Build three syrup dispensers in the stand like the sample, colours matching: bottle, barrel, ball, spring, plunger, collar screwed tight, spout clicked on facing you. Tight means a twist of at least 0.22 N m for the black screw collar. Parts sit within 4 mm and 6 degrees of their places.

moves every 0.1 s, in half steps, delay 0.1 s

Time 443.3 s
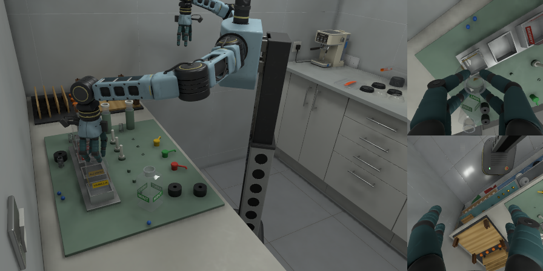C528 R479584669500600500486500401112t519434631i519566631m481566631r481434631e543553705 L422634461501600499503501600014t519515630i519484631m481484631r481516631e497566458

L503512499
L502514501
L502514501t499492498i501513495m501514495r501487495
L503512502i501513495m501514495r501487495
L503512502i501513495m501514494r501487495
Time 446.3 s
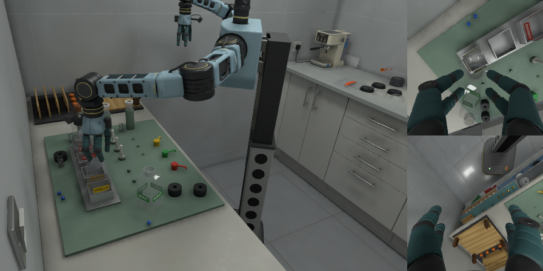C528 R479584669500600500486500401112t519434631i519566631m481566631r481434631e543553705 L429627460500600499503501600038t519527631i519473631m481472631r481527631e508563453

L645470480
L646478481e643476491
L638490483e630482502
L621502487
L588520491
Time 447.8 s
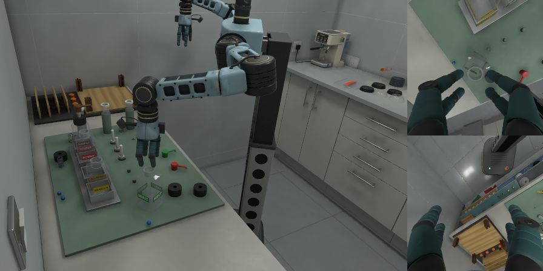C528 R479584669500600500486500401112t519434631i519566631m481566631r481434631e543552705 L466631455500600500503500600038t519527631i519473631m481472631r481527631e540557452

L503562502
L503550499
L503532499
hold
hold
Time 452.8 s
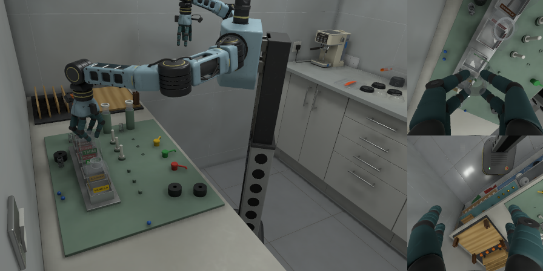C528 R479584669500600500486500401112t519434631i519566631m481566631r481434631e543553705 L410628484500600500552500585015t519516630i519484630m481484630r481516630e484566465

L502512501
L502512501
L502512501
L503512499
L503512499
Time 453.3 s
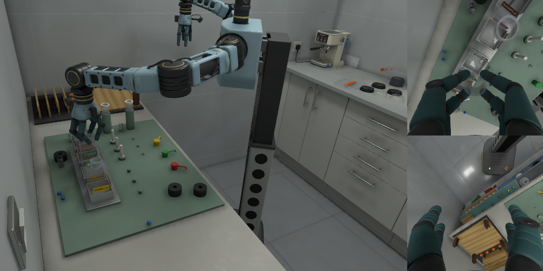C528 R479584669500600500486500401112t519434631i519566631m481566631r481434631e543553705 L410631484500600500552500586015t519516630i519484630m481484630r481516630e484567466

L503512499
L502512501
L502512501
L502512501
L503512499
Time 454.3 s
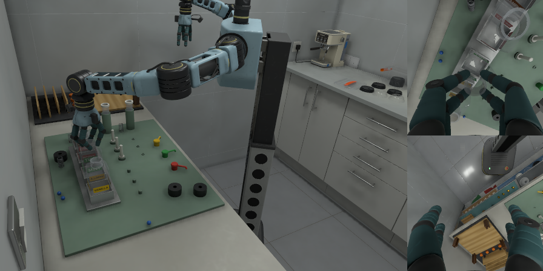C528 R479584669500600500486500401112t519434631i519566631m481566631r481434631e543553705 L410636484500600500552500586015t519516630i519484630m481484630r481516630e484569466

L503512499
L503512499
L503512499
L503508499
hold
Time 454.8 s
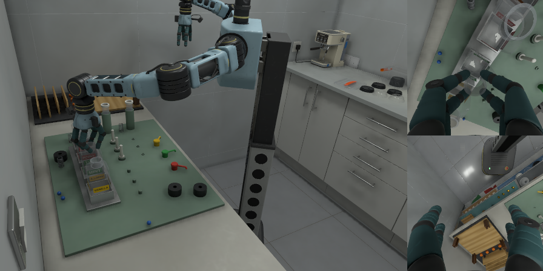C528 R479584669500600500486500401112t519434631i519566631m481566631r481434631e543553705 L410639484500600500552500586015t519516630i519484630m481484630r481516630e483569466

L503498499
hold
hold
hold
Lt499494498i501510496m501510496r501489496
Li501510496m501510496r501489496
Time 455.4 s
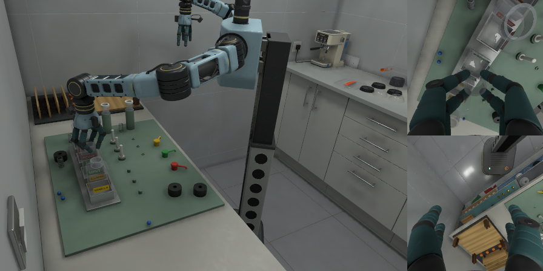C528 R479584669500600500486500401112t519434631i519566631m481566631r481434631e543553705 L410638484500600500552500586015t519516630i519484630m481484630r481516630e484569466

Lt500496499i501507498m501507498r501493498
Lt500499500i500502500m500502500r500498500
Lt500501500i500499500m500499500r500501500
L503500499t500503500i500497500m500497500r500503500
Lt500505500i500494500m500494500r500505500
Lt500510500i500490500m500490500r500510500
Lt500509500
Lt500505500i500495500r500505500
L502492501m500498500
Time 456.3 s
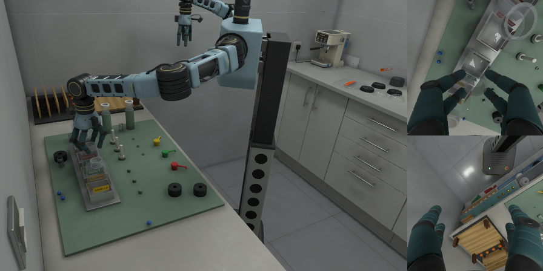C528 R479584669500600500486500401112t519434631i519566631m481566631r481434631e543553705 L410639484500600500552500586036t519527630i519474631m481474631r481526631e484570466

L502470501
L502448511t500500501
L506434545
L512434584
L516452618
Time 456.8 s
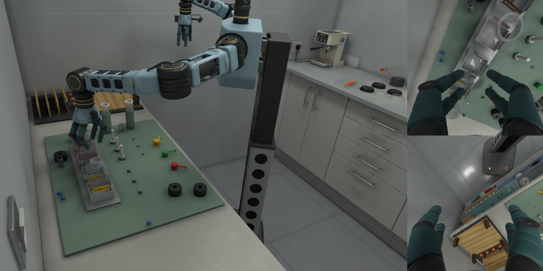C528 R479584669500600500486500401112t519434631i519566631m481566631r481434631e543553705 L410631487500600500552500586038t519527631i519473631m481473631r481527631e484567466

L517470638
L517484648
L518490651500502500500
L518490651
L519492649
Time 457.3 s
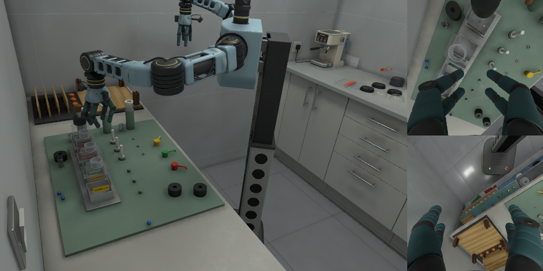C528 R479584669500600500486500401112t519434631i519566631m481566631r481434631e543553705 L413626515500600500552501585038t519527631i519473631m481473631r481527631e476568474

L519492649e447502570
L519492649e445498579
L519490649
L519492649
L519490649
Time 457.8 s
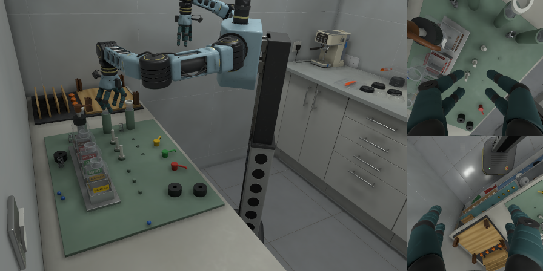C528 R479584669500600500486500401112t519434631i519566631m481566631r481434631e543553705 L416624546500600499553501585038t519527631i519473631m481473631r481527631e465568489

L519492649
L519492649
L519494646
L517502638
L514512620
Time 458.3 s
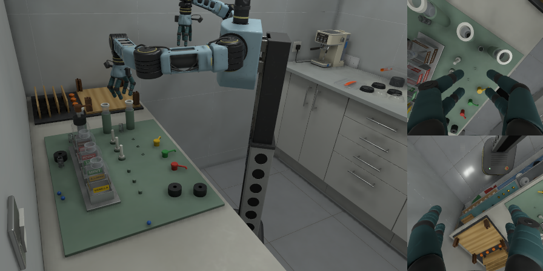C528 R479584669500600500486500401112t519434631i519566631m481566631r481434631e543553705 L419623576500600499552500585038t519527631i519473631m481473631r481527631e458568513

L512526584
L507532548
L505528518
hold
hold
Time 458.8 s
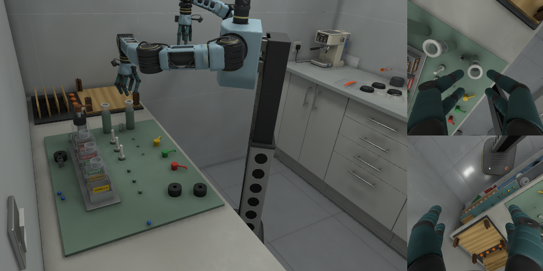C528 R479584670500600500486500401112t519434631i519566631m481566631r481434631e543553705 L421628590500600499552500585038t519527631i519473631m481473631r481527631e458570523

L501500498
hold
L501498498
hold
hold
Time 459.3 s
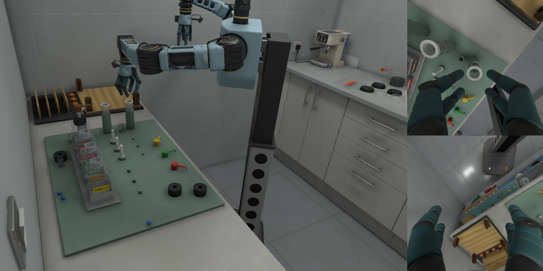C528 R479584670500600500486500401112t519434631i519566631m481566631r481434631e543553705 L421628590500600500553500585038t519527631i519473631m481473631r481527631e458570523

hold
hold
L502498494
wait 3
L502502497
L501514498
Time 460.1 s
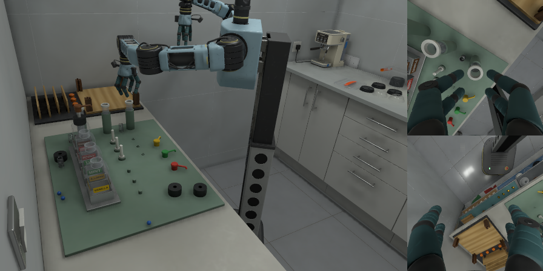C528 R479584670500600500486500401112t519434631i519566631m481566631r481434631e543553705 L421628590500600500553500585038t519527631i519473631m481473631r481527631e458570523

L501528498
L502542497
L502550497
L502548497
L502538497
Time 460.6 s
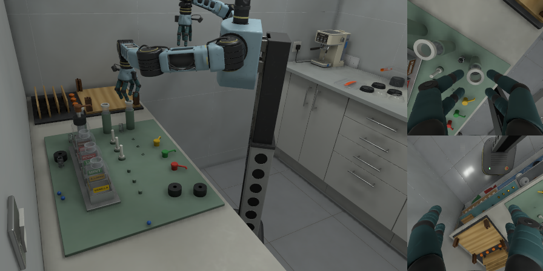C528 R479584670500600500486500401112t519434631i519566631m481566631r481434631e543553705 L421635590500600500553500585038t519527631i519473631m481473631r481527631e459574524

L502524497
hold
hold
hold
hold
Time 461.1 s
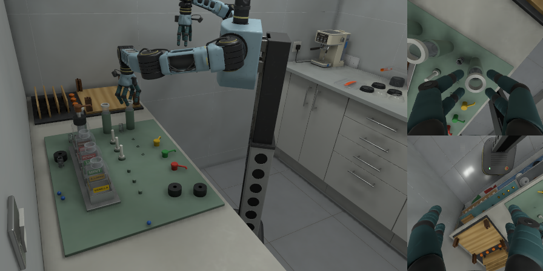C528 R479584670500600500486500401112t519434631i519566631m481566631r481434631e543553705 L421639590500600500553500585038t519527631i519473631m481473631r481527631e459575524

Lt500488500i500511501m500511501r500489501
hold
Lt500487499i500512500m500512500r500489500
Lt500494500i500506500m500506500
Lt500499499i500503499m500503499r500497499
Lt500496498i500507497m500508497r500493497
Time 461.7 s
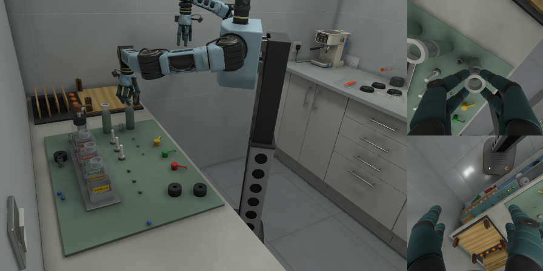C528 R479584670500600500486500401112t519434631i519566631m481566631r481434631e543553705 L421639590500600500553500585016t519515632i519483632m481482632r481517632e459575524

Lt500493497i500513495m500513495r500488496
Lt500491496i500514494m500514494r500486494
L502486497i500513495r500487495
L502462497t499492497r500487495
L501426498t499493498
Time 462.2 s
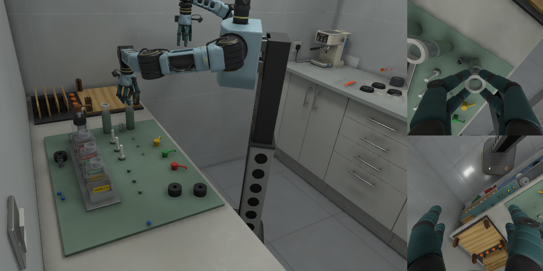C528 R479584670500600500486500401112t519434631i519566631m481566631r481434631e543553705 L421638590500600500553500585013t519514630i519485631m481484631r481516631e459574524

L501392498
L502370494
L503358488
L504370462
L505398424
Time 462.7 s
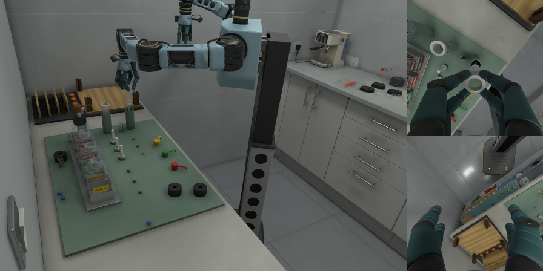C528 R479584670500600500486500401112t519434631i519566631m481566631r481434631e543553705 L420616589499600500553500585013t519514631i519485631m481484631r481516631e458563521

L503430387
L503456361
L503468351
L504476349
L505478350
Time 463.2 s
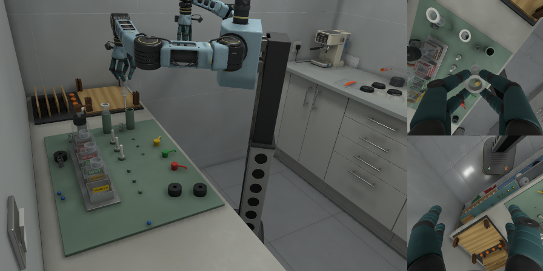C528 R479584669500600500486500401112t519434631i519566631m481566631r481434631e543553705 L421603566499600501553500585013t519514631i519485631m481484631r481516631e461560499

L505480347
L505480347
L505480347
L505480347
L505480347
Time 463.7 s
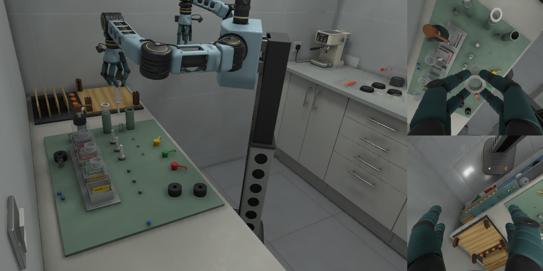C528 R479584669500600500486500401112t519434631i519566631m481566631r481434631e543553705 L421599536499600501553500585013t519514631i519485631m481484631r481516631e472560478

L505480347
L504480349
L504478349
L504480349
L504478349
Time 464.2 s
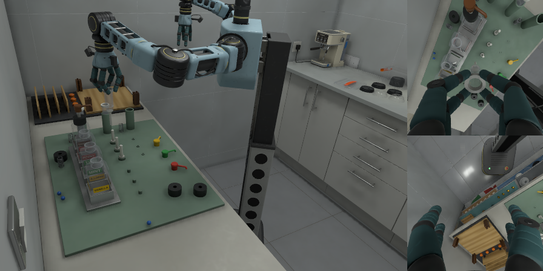C528 R479584669500600500486500401112t519434631i519566631m481566631r481434631e543553705 L421595506500600501553500585013t519514631i519485631m481484631r481516631e485559465

L504478349498500499500
L505478350
L505480350
L504490359
L504510374
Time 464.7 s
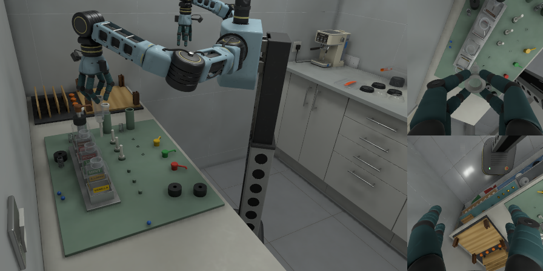C528 R479584669500600500486500401112t519434631i519566631m481566631r481434631e543553705 L421590476500600501553499585013t519514631i519485631m481484631r481516631e493559459

L503528404
L502540442
L503538473
L503524492
hold
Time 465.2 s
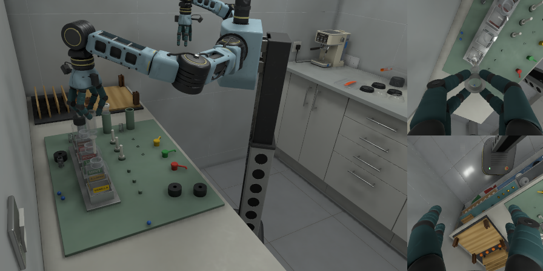C528 R479584669500600500486500401112t519434631i519566631m481566631r481434631e543553705 L422596461500600500553500585013t519514631i519485631m481484631r481516631e496560458

hold
hold
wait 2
L502500504
L503500507
hold
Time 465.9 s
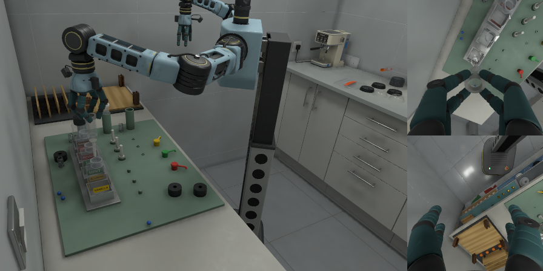C528 R479584669500600500486500401112t519434631i519566631m481566631r481434631e543553705 L422597461500600500553500585013t519514631i519485631m481484631r481516631e496560458

hold
hold
hold
L504514501
L506532502
L506554502
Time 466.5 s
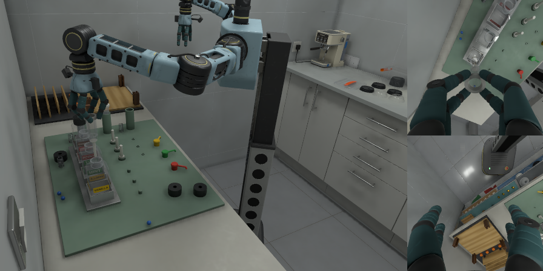C528 R479584669500600500486500401112t519434631i519566631m481566631r481434631e543553705 L422599461500600500553500585013t519514631i519485631m481484631r481516631e497561457

L506566502499500502500
L504572501
L504572501
L503562499e505504496
L503546499e502500497
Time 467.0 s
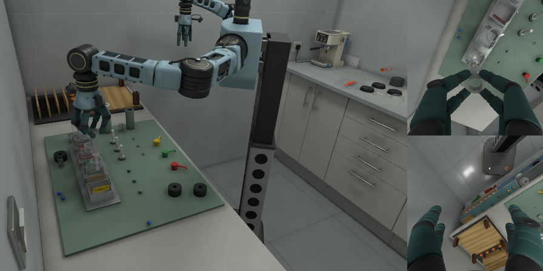C528 R479584669500600500486500401112t519434631i519566631m481566631r481434631e543553705 L422613461500600499553501585013t519514631i519485631m481484631r481516631e499563457

L503528499
hold
hold
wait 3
L500502500
L500506500
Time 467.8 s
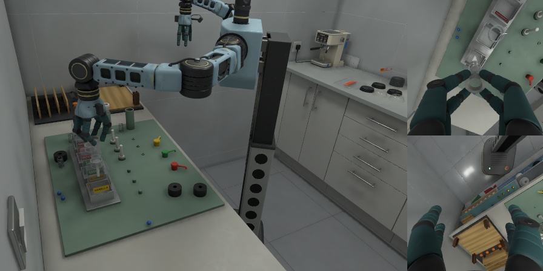C528 R479584669500600500486500401112t519434631i519566631m481566631r481434631e543553705 L422617461500600499553501585013t519514631i519485631m481484631r481516631e499563456

L500510500
L502512501
L502514501
L503514502
L502514501
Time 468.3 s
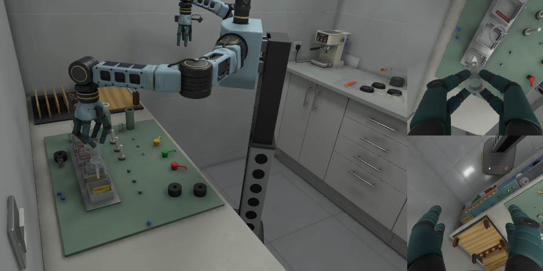C528 R479584669500600500486500401112t519434631i519566631m481566631r481434631e543553705 L422619461500600499553501585013t519514631i519485631m481484631r481516631e499563457

L502514501
L503514499
L504514501500496500500
L504514501500488500500
L502512501500480500500
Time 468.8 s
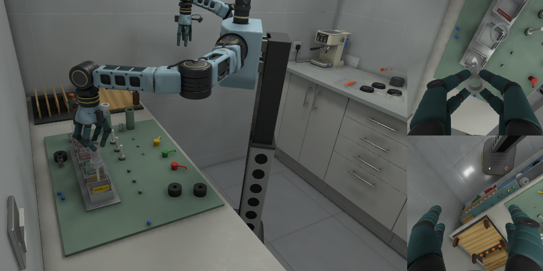C528 R479584669500600500486500401112t519434631i519566631m481566631r481434631e543553705 L422623461500600499552501586013t519514631i519485631m481484631r481516631e499564457

L502512501500474500500
L502514501500472500500
L502514501500472500500
L502514501499472502500
L502514501499472502500
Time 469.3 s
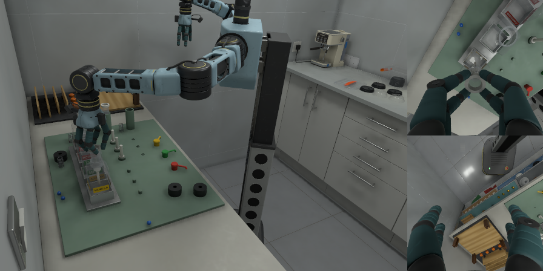C528 R479584669500600500486500401112t519434631i519566631m481566631r481434631e543553705 L422625461500600499538501593013t519514631i519485631m481484631r481516631e498564457

L502514501499476502500
L504514501
L504514501
L503514499
L502512501
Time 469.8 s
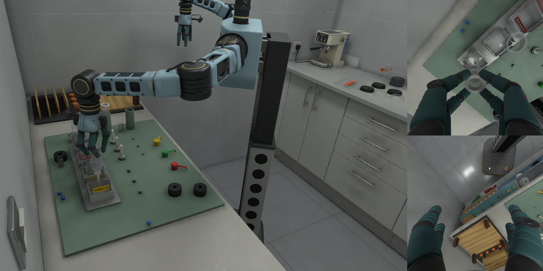C528 R479584669500600500486500401112t519434631i519566631m481566631r481434631e543553705 L422629461500600499524501597013t519514631i519485631m481484631r481516631e498565457

L502512501
L502512501
L503514499
L503514499
L502514501
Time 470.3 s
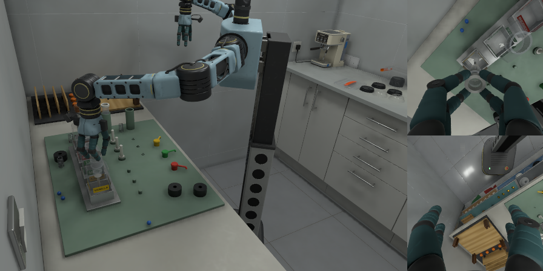C528 R479584669500600500486500401112t519434631i519566631m481566631r481434631e543553705 L422632461500600499524501597013t519514631i519485631m481484631r481516631e498565457

L502514501
L503514502
L504512501
hold
hold
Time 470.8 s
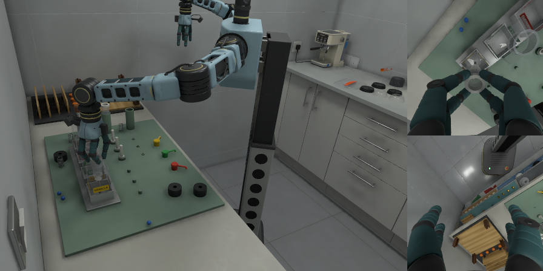C528 R479584669500600500486500401112t519434631i519566631m481566631r481434631e543553705 L422635461500600499524501597013t519514631i519485631m481484631r481516631e498566457

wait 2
Lt500494498i500509497m500509497r500490496
Lt500498499i500503499m500503499r500497499
Lt500501500i500499500m500499500r500501500
Lt500503500i500497500m500497500r500503500
Lt500505500i500495500m500495500r500505500
Lt500512500i500489500m500489500r500511500
Lt499511500i500489500m500489500
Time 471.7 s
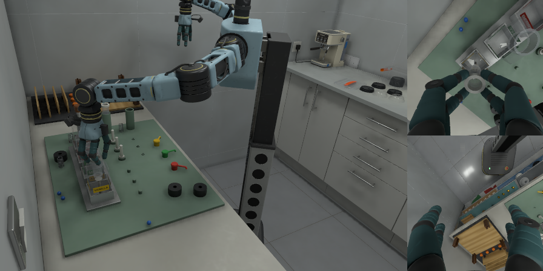C528 R479584669500600500486500401112t519434631i519566631m481566631r481434631e543553705 L422635461500600499524501597022t519519631i519480631m481480631r481520631e498566457

L502498501t499507500i500494500m500494500r500506500
hold
Lm500501500
L502496501
L502482501
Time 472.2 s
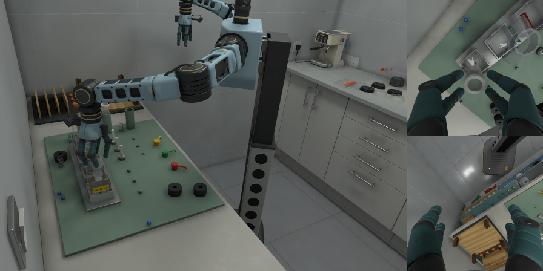C528 R479584669500600500486500401112t519434631i519566631m481566631r481434631e543553705 L422635461500600499524501597039t518528631i519472631m481473631r481527631e498566457

L503462499
L503434499
L503412499
L502406501
L502410501
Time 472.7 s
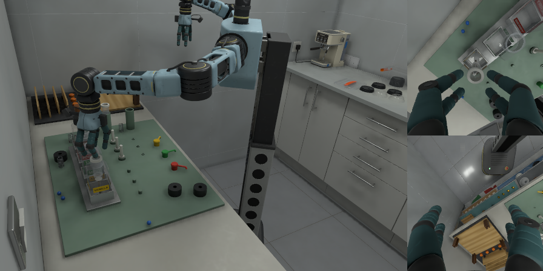C528 R479584669500600500486500401112t519434631i519566631m481566631r481434631e543553705 L422623461499600499524501597039t518528631i519472631m481473631r481527631e499564456

L502428501501498498500
L502448501
L503470499
L503484499500500500500
hold
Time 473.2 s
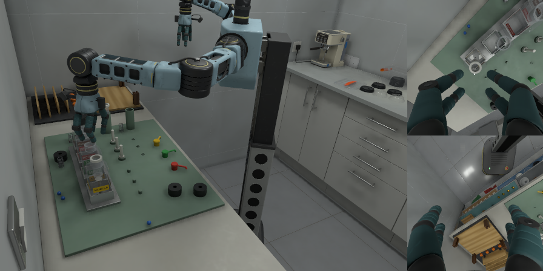C528 R479584669500600500486500401112t519434631i519566631m481566631r481434631e543553705 L422612461500600499523501597039t518528631i519472631m481473631r481527631e499562457

hold
hold
hold
B500500497
B500500486
B501501471
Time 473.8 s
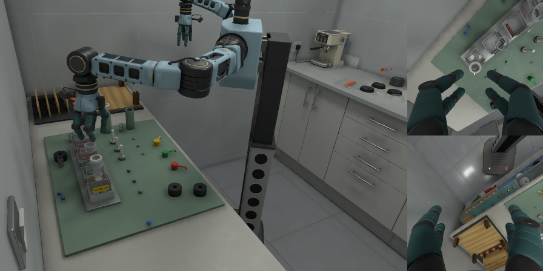C528 R481584670500600500485500401112t519434631i519566631m481566631r481434631e545553705 L420612463500600499525501597039t518528631i519472631m481473631r481527631e497562457

L502498504 B501501456
B502501445
B502501435
B502502429
B502502426
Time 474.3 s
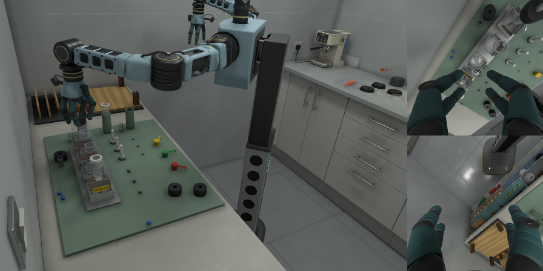C528 R501584683500600500464500407112t519434631i519566631m481566631r481434631e571553703 L399612493500600499544501590039t518528631i519472631m481473631r481527631e472562471

B502501427
B502501431
B502501439
B502501450
B501501463
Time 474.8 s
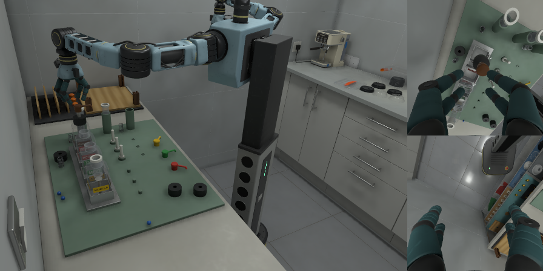C528 R527584691500600500443500418112t519434631i519566631m481566631r481434631e600553694 L382612531500600499564501577039t518528631i519472631m481473631r481527631e449562493

B500501477
hold
hold
hold
hold
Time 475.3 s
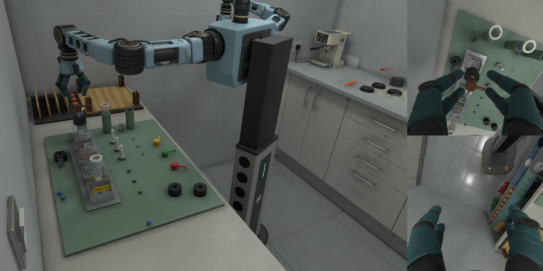C528 R531584692500600500440500420112t519434631i519566631m481566631r481434631e604553692 L381612537499600499567501574039t518528631i519472631m481473631r481527631e445562496

hold
hold
hold
L497502516
L491508535500498500500
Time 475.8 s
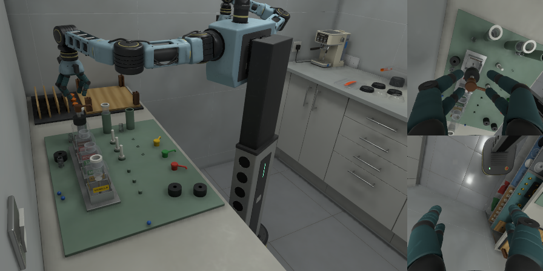C528 R531584692500600500440500420112t519434631i519566631m481566631r481434631e604553692 L380612538499600499567501574039t518528631i519472631m481473631r481527631e445562497

L481518565500496500500
L473526586
L470536600500496500500
L470542602502494500500
L475550590
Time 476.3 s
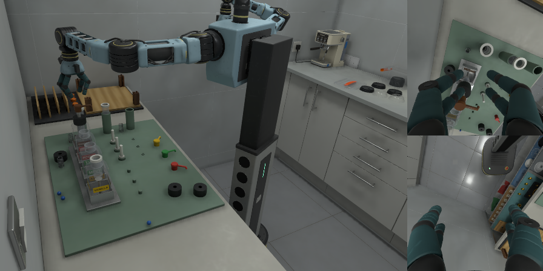C528 R531584692500600500440500420112t519434631i519566631m481566631r481434631e604553692 L375618554500600499565500576039t518528631i519472631m481473631r481527631e437565510

L480554571502496502500
L488550545
L496542524500498502500
L499528508
hold
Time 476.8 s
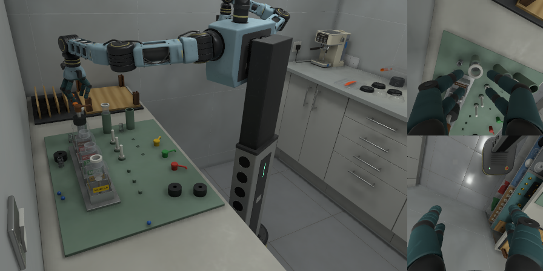C528 R531584692500600500440500420112t519434631i519566631m481566631r481434631e604553692 L372627564500600500564500577039t518528631i519472631m481473631r481527631e434568519

hold
hold
hold
L502514500
L502530500502500500500
L504546500
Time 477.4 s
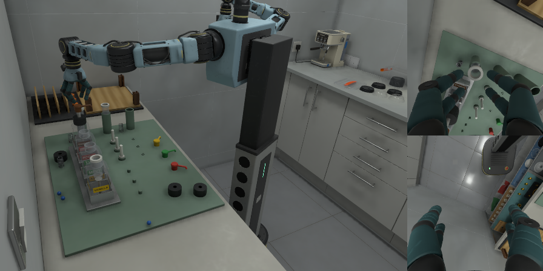C528 R531584692500600500440500420112t519434631i519566631m481566631r481434631e604553692 L372629564500600500564500577039t518528631i519472631m481473631r481527631e434569520

L504552498
L504550498
L502540498
L502524498
hold
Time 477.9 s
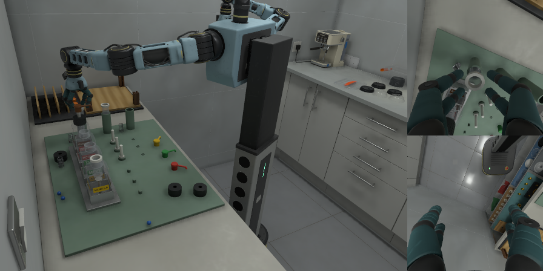C528 R531584692500600500440500420112t519434631i519566631m481566631r481434631e604553692 L372639564500600500564500577039t518528631i519472631m481473631r481527631e435573521

hold
L502500500
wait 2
Lt500489500i500512500m500512500r500488500
hold
Lt500489500i500512500m500512500r500488500
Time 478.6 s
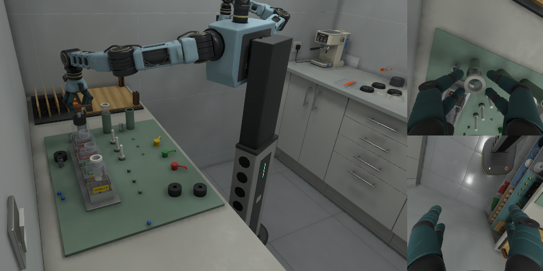C528 R531584692500600500440500420112t519434631i519566631m481566631r481434631e604553692 L372640564500600500564500577029t518522631i519477631m481478631r481523631e435573521

Lt500497500i500503499m500503499r500497499
Lt500498499i500505498m500505498r500495498
Lt500495498i500510496m500510496r500491496
Lt500493497i500512495m500512495r500488495
Lr500489496
